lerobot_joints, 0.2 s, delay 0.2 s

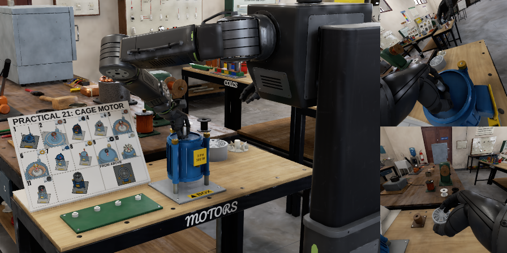R joints 41 70 -64 115 32 -28 102, 525 -223 1022, 23 67 -71, 95 -32 0, 35, tips 13 15 104, 20 63 105, 5 63 105, -8 34 56, -18 33 50. L joints 81 39 -114 93 104 -23 -12, 491 68 936, -18 -16 -97, -57 82 -3, 11, tips 15 -22 91, 15 -54 92, 5 -38 54, -9 -35 48, -18 -35 44. Torso joints 841. Base. Camera -796 942 1412, 79 -55 -27, -57 -82 -1
{"right_j1.pos": 41.2, "right_j2.pos": 70.3, "right_j3.pos": -64.3, "right_j4.pos": 114.6, "right_j5.pos": 31.7, "right_j6.pos": -27.8, "right_j7.pos": 102.0, "right_grip.pos": 43, "right_thumb_x.pos": 12.5, "right_thumb_y.pos": 15.5, "right_thumb_z.pos": 104.1, "right_index_x.pos": 19.5, "right_index_y.pos": 62.8, "right_index_z.pos": 105.1, "right_middle_x.pos": 5.3, "right_middle_y.pos": 62.6, "right_middle_z.pos": 105.2, "right_ring_x.pos": -8.1, "right_ring_y.pos": 33.6, "right_ring_z.pos": 55.5, "right_little_x.pos": -18.0, "right_little_y.pos": 32.7, "right_little_z.pos": 50.2, "left_j1.pos": 80.7, "left_j2.pos": 39.2, "left_j3.pos": -114.0, "left_j4.pos": 93.5, "left_j5.pos": 104.0, "left_j6.pos": -22.6, "left_j7.pos": -11.8, "left_grip.pos": 13, "left_thumb_x.pos": 15.1, "left_thumb_y.pos": -22.4, "left_thumb_z.pos": 90.7, "left_index_x.pos": 15.3, "left_index_y.pos": -54.0, "left_index_z.pos": 91.6, "left_middle_x.pos": 5.2, "left_middle_y.pos": -37.5, "left_middle_z.pos": 54.3, "left_ring_x.pos": -8.9, "left_ring_y.pos": -35.3, "left_ring_z.pos": 48.1, "left_little_x.pos": -18.2, "left_little_y.pos": -34.9, "left_little_z.pos": 43.7, "t1.pos": 840.9, "forward.pos": 0.0, "left.pos": 0.0, "turn_left.pos": 0.0}

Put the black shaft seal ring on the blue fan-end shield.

{"right_j1.pos": 41.3, "right_j2.pos": 70.2, "right_j3.pos": -64.4, "right_j4.pos": 114.6, "right_j5.pos": 31.8, "right_j6.pos": -27.8, "right_j7.pos": 101.9, "right_grip.pos": 43, "right_thumb_x.pos": 12.5, "right_thumb_y.pos": 15.7, "right_thumb_z.pos": 104.1, "right_index_x.pos": 19.5, "right_index_y.pos": 62.8, "right_index_z.pos": 105.1, "right_middle_x.pos": 5.2, "right_middle_y.pos": 61.7, "right_middle_z.pos": 105.5, "right_ring_x.pos": -8.1, "right_ring_y.pos": 33.7, "right_ring_z.pos": 55.5, "right_little_x.pos": -17.4, "right_little_y.pos": 32.7, "right_little_z.pos": 49.7, "left_j1.pos": 80.7, "left_j2.pos": 39.2, "left_j3.pos": -113.9, "left_j4.pos": 93.3, "left_j5.pos": 104.0, "left_j6.pos": -22.7, "left_j7.pos": -11.9, "left_grip.pos": 17, "left_thumb_x.pos": 15.3, "left_thumb_y.pos": -20.3, "left_thumb_z.pos": 90.9, "left_index_x.pos": 15.1, "left_index_y.pos": -56.3, "left_index_z.pos": 91.9, "left_middle_x.pos": 5.2, "left_middle_y.pos": -37.6, "left_middle_z.pos": 54.2, "left_ring_x.pos": -9.0, "left_ring_y.pos": -35.4, "left_ring_z.pos": 47.9, "left_little_x.pos": -17.9, "left_little_y.pos": -34.9, "left_little_z.pos": 43.7, "t1.pos": 840.8, "forward.pos": 0.1, "left.pos": 0.0, "turn_left.pos": 0.0}
